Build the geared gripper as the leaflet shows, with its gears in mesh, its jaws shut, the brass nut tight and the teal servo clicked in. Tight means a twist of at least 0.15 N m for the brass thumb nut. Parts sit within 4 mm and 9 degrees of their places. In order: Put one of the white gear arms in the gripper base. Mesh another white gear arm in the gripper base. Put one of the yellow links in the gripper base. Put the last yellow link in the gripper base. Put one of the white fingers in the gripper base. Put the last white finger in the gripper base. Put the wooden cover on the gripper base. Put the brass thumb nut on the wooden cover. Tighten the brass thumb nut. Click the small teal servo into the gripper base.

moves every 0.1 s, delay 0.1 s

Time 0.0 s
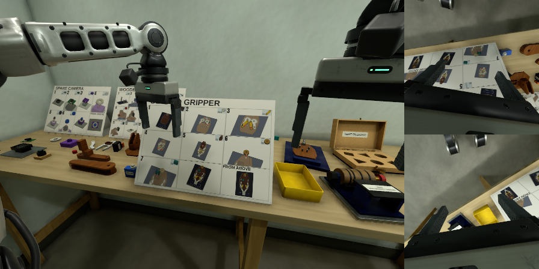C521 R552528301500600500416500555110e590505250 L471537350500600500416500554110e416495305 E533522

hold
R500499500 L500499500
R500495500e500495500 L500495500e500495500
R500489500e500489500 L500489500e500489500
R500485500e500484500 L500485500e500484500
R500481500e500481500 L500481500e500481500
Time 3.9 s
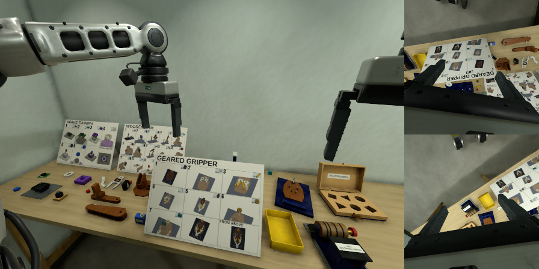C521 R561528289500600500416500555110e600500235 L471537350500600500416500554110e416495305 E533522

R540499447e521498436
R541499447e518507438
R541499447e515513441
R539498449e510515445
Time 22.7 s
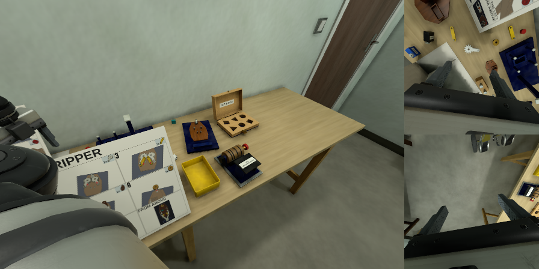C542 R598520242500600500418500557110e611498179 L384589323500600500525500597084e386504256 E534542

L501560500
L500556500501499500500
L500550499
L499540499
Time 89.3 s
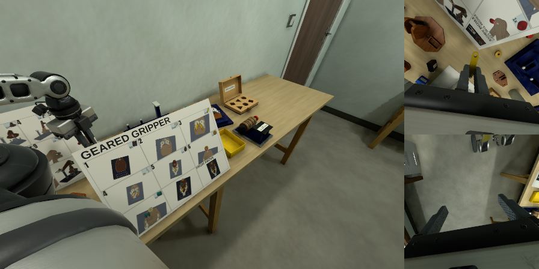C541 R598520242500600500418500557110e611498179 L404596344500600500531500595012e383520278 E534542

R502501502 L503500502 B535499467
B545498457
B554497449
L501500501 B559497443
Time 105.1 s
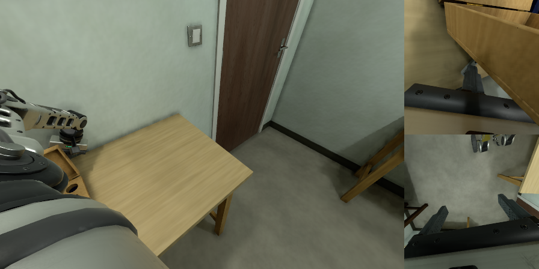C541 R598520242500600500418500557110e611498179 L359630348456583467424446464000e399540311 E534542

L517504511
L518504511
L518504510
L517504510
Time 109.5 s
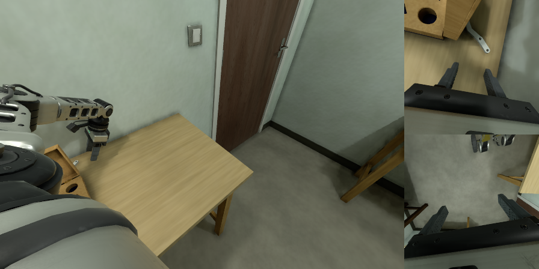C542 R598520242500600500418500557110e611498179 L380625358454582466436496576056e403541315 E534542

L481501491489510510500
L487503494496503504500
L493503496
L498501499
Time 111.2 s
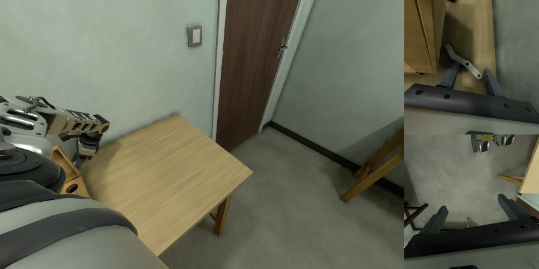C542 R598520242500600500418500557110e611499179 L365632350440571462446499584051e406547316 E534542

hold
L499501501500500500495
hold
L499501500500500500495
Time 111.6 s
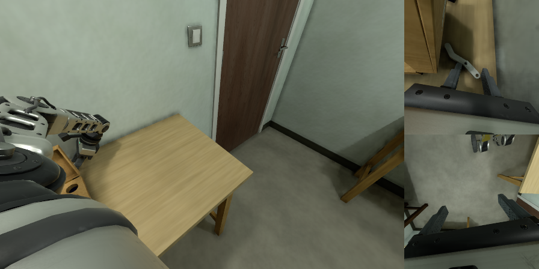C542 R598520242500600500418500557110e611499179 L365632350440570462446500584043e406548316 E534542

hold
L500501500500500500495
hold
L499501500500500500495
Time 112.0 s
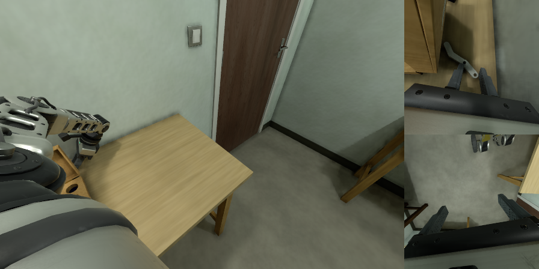C542 R598521242500600500418500557110e611499179 L365632350440570461446500584034e406548316 E534542

hold
L499501500501500500495
hold
L499501500500500500495
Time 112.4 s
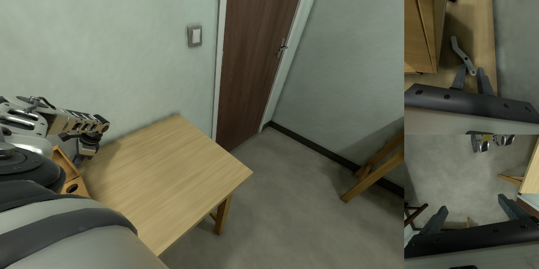C542 R598521242500600500418500557110e611499179 L365632350440571462445499584024e406548316 E534542

hold
L500501500500501500495
hold
L500501500500500500496
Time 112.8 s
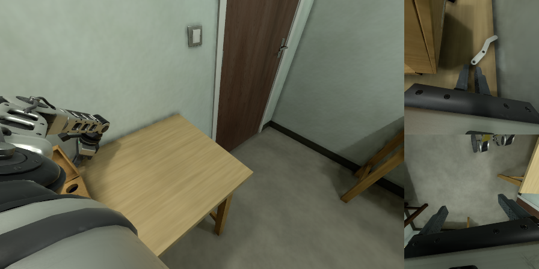C542 R598520242500600500418500557110e611499179 L365632350440571462446499584014e406547316 E534542

hold
L500501501500500500497
hold
L500501500501500499497
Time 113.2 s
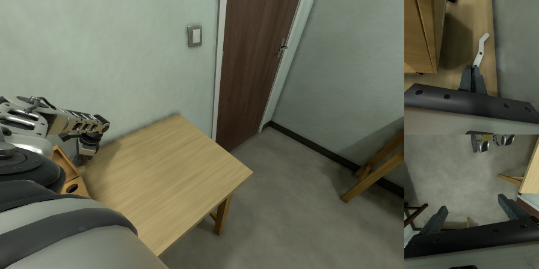C542 R598520242500600500418500557110e611499179 L365632350440570462446500584005e406548316 E534542

hold
L500501500500500500500
hold
hold
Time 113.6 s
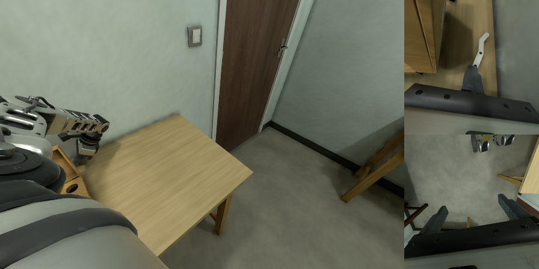C542 R598520242500600500418500557110e611499179 L365632350440571462446499584000e406547316 E534542

L501500501497501504530
L503499502495503507500
L502499501494503509500
L498499500495503509500
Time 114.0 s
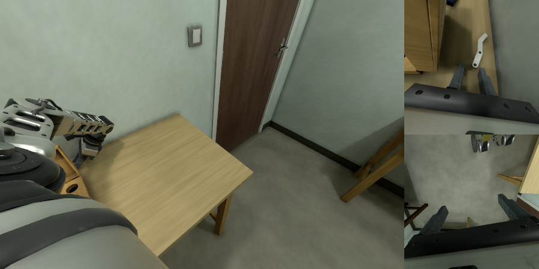C542 R598520242500600500418500557110e611499179 L366632351435565460448500585030e408549317 E534542

L493500498497502506500
L489500496
L487501494
L488501495
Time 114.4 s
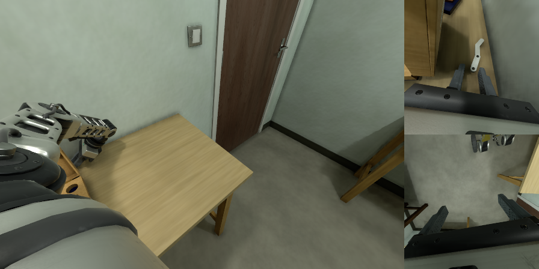C542 R598520242500600500418500557110e611499179 L362632349429558459450500587030e411553318 E534542

L492501497
hold
hold
hold
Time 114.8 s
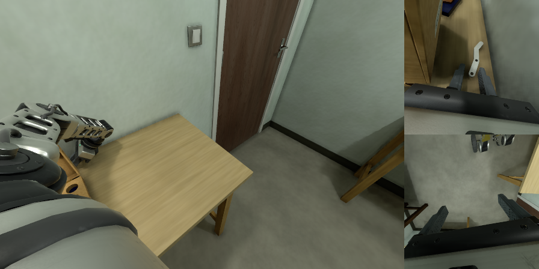C542 R598521242500600500418500557110e611499179 L360632349430558459450500587030e410553318 E534542

L498501499
L497502499500500500495
hold
L498502499500500500495
hold
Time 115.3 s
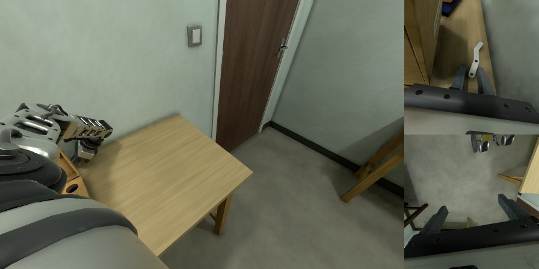C542 R598521242500600500418500557110e611499179 L360632349430558459450500586025e410553318 E534542

L499502500500500500495
hold
L500502500500501500495
hold
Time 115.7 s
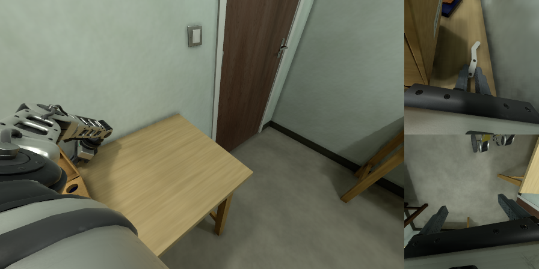C542 R598521242500600500418500557110e611499179 L359632348430558459450500586016e410553318 E534542

L500502500500500500500
hold
L500502500500500500496
hold
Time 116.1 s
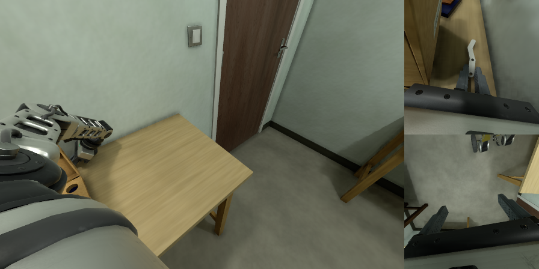C542 R598521242500600500418500557110e611499179 L359632348429557459450500587014e410553318 E534542

hold
L505501502
L511501505
L518501508
L523501510
L528501512
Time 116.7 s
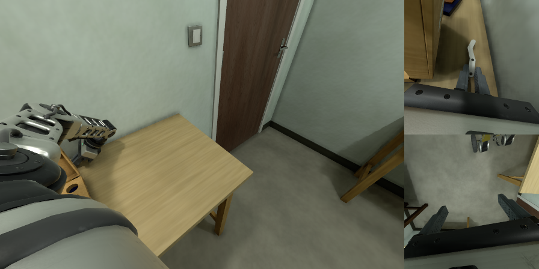C542 R598520242500600500418500557110e611499179 L364632350429557459450500587014e411553319 E534542

L530501514
L531501515
L531501514
L531501513
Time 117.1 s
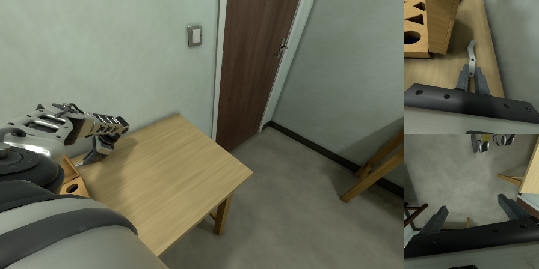C542 R598520242500600500418500557110e611499179 L376632356429558459450500587014e417555322 E534542

L529501512
L523500510500500500500
L517500508
L511500506
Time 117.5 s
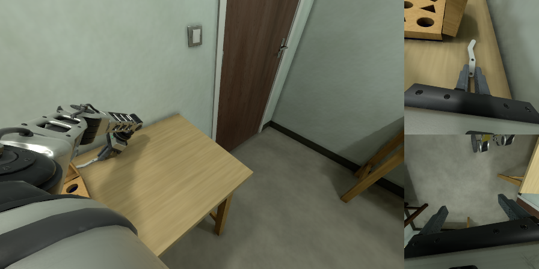C542 R598520242500600500418500557110e611499179 L388632361429558459450500587014e424558325 E534542

L507500503
L503500501e503498503
hold
hold
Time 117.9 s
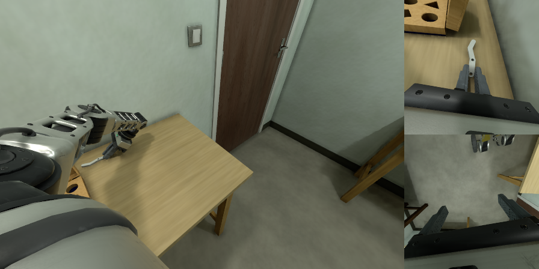C542 R598520242500600500418500557110e611499179 L392632362429558459450500587014e427558326 E534542

hold
L508500500
L518501499
L526501499
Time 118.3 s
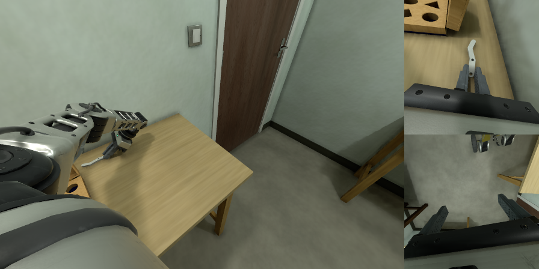C542 R598520242500600500418500557110e611498179 L393631362429558459450500587014e428557327 E534542

L529501499
L526501499
L519501500500500500518
L510501500
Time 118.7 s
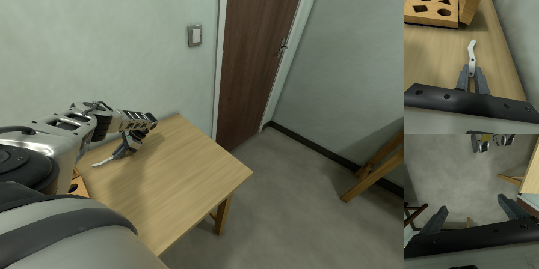C542 R598520242500600500418500557110e611498179 L404631362429557460450500587014e430557328 E534542

hold
hold
L501500500
L501498500
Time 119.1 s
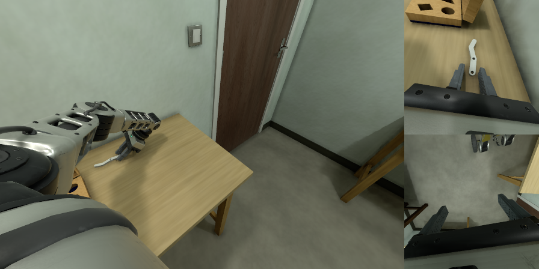C542 R598520242500600500418500557110e611498179 L407631362429557460450499587031e431558328 E534542

L500495500501499498500
L498493499505499490500
L497494499510500482500
L496494499514499477500
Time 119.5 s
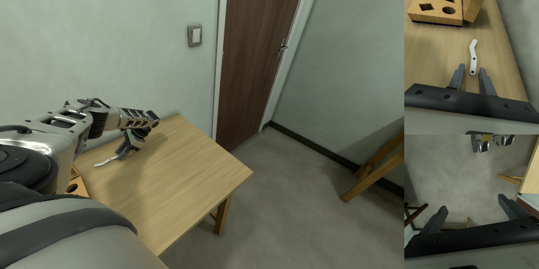C542 R598520242500600500418500557110e611498179 L407630362433563461450500587032e425554327 E534542

L498494499516499474500
L499497499516499473500
L499500499515499473500
L499502499514500475500
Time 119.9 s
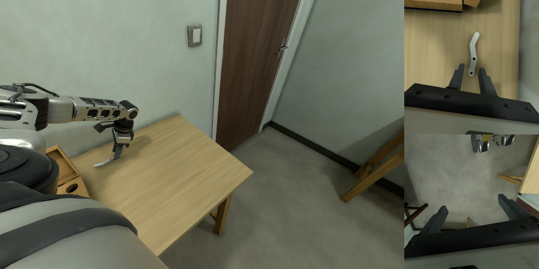C542 R598520242500600500418500557110e611498179 L406628362462590479449499586032e404541316 E534542

L499501499513500478500
L499501500510499482500
L499501500507499487500
L500501500504500494500
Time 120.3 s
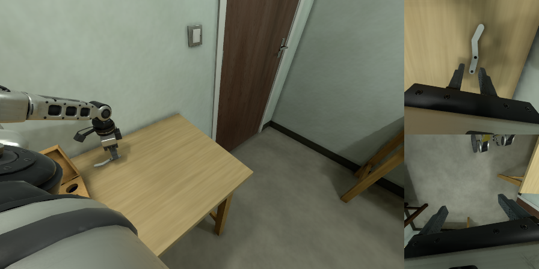C542 R598520242500600500418500557110e611498179 L406628361494600497448500586032e395532306 E534542

L500501499501500498500
hold
L499500500
L499500500
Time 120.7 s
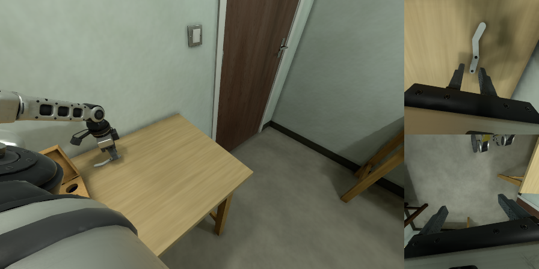C542 R598520242500600500418500557110e611498179 L406629361500600500448500585032e394530304 E534542

L496503500
L493507499500501501500
L495510499
L498510500
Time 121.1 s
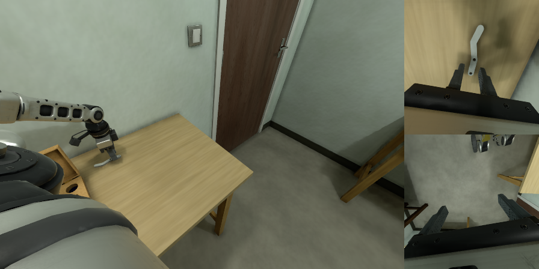C542 R598520242500600500418500557110e611498179 L404630361499600500449500586032e394531305 E534542

L499507500
hold
L500500500
L500500500500500500468
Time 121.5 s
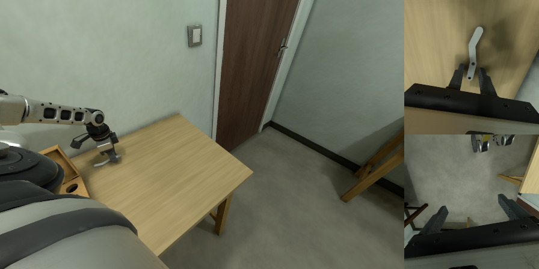C542 R598520242500600500418500557110e611498179 L403633361499600500449500586032e395532306 E534542

hold
L500500500
hold
hold
hold
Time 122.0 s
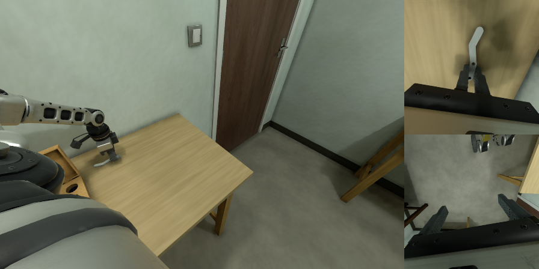C542 R598520242500600500418500557110e611498179 L403633361499600500449500586013e395532306 E534542

L500490500
L500479500
L500470500
L501465500e490490484
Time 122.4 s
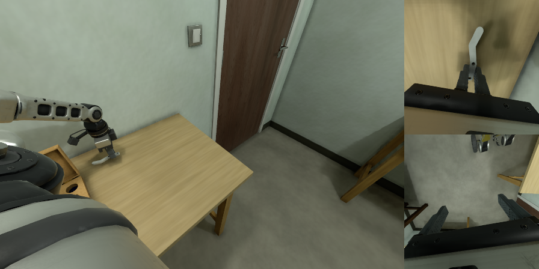C542 R598520242500600500418500557110e611498179 L403627361499600500449499586013e393530304 E534542

L501461499
L500460499
L499465500
L500473500
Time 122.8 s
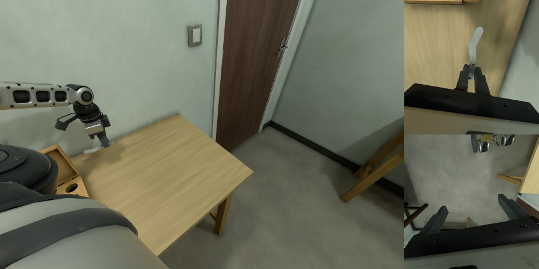C542 R598520242500600500418500557110e611498179 L403609361499600500449499586013e390525297 E534542

L500485500
hold
hold
hold
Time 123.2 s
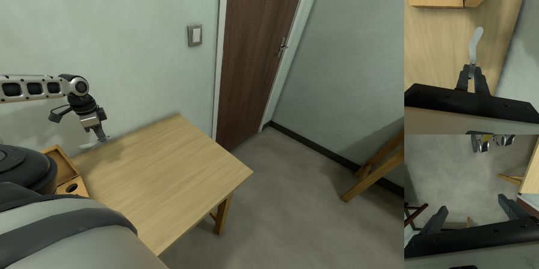C542 R598520242500600500418500557110e611498179 L403604361499600500449500586013e389523295 E534542

hold
hold
hold
L501501501
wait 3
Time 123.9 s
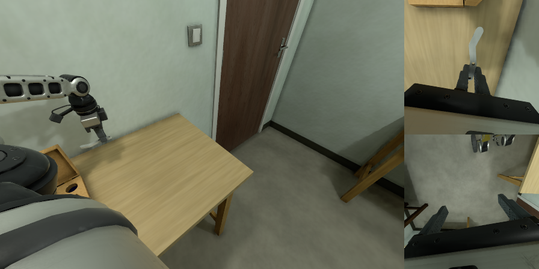C542 R598520242500600500418500557110e611498179 L404604361499600500449500586013e389524295 E534542

L499487500500481500500
L499474500500462500500
L500471499500453500500
L500475499500451499500
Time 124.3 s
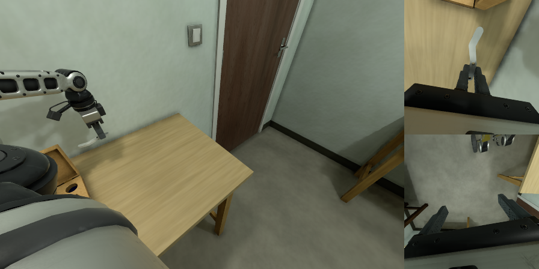C542 R598520242500600500418500557110e611498179 L403599361499600500427499568013e388522294 E534542

L496478498500450499500
L493480496500449500500e497497492
L490483494500449500500e496497491
L487486493500450500500
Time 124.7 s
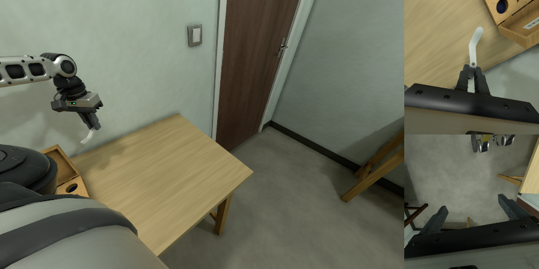C542 R598520242500600500418500557110e611498179 L402588360500600500400500499013e387520291 E534542

L482490491500450500500
L478494488500450500500
L472497485500455500500
L470499484500464500500
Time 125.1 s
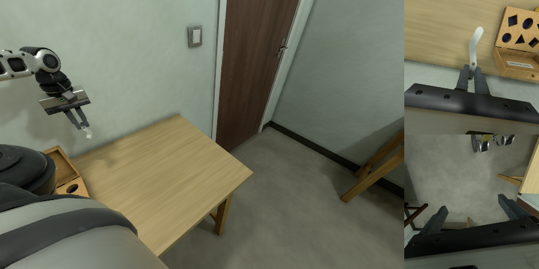C542 R598521242500600500418500557110e611499179 L394585356500600500428500430013e385518285 E534542

L480499490500479500500
L493500496
L500500500500499500500
hold
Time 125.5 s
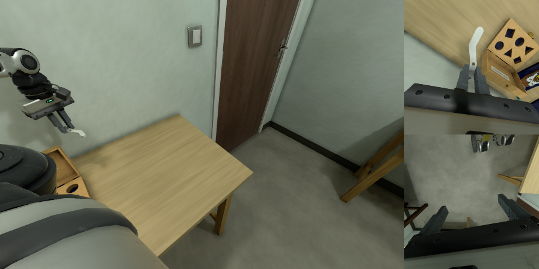C542 R598521242500600500418500557110e611499179 L386584352500600500457500410013e385515281 E534542

hold
B496500499
B491500497
B484500494
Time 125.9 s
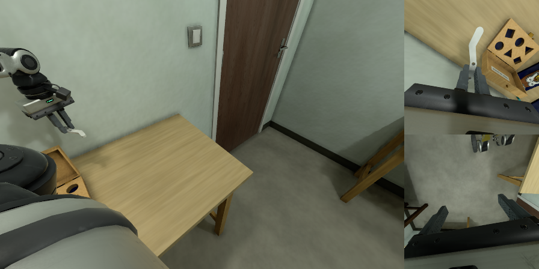C542 R598521242500600500418500557110e611499179 L386584352500600500457500410013e385515280 E534542

L499500499 B478500492
B472500490
B466501488
B461501485
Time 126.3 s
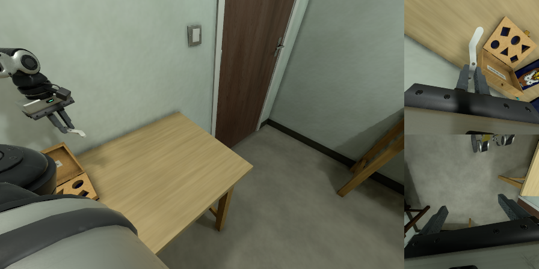C542 R598521242500600500418500557110e611499179 L386584352500600500457500410013e385515280 E534542

B455501483
B450500482
B446501481
L500500500 B442501479
